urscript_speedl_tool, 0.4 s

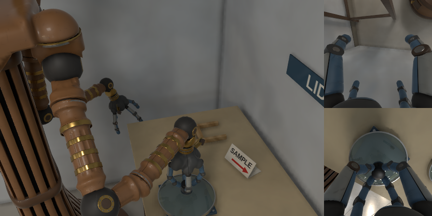R 49 1008 927, 0 100 0, 9 0 -100, 37, tips 0 -27 179, 29 0 179, 0 29 179, -28 1 179. L -271 1209 1654, 33 94 8, -51 25 -82, 195, tips 0 110 179, 110 0 179, 0 -110 179, -110 0 179. Base. Camera 1911, -3 57 82, 100 5 0

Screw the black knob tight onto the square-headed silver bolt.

speedl(in_tool([0.001, 0.001, 0.002, 0.00, 0.02, -1.54]), a=5) # right
rq_move(193) # right
set_thumb([0.000, -0.018, 0.000]) # right
set_index([0.019, 0.000, 0.001]) # right
set_middle([0.002, 0.019, 0.001]) # right
set_ring([-0.018, 0.000, 0.001]) # right
speedl(in_tool([0.000, 0.000, 0.000, 0.00, 0.00, 0.00]), a=5) # left
rq_move(0) # left
set_thumb([0.000, 0.000, 0.000]) # left
set_index([0.000, 0.000, 0.000]) # left
set_middle([0.000, 0.000, 0.000]) # left
set_ring([0.000, 0.000, 0.000]) # left
set_base([0.000, 0.000, 0.000])
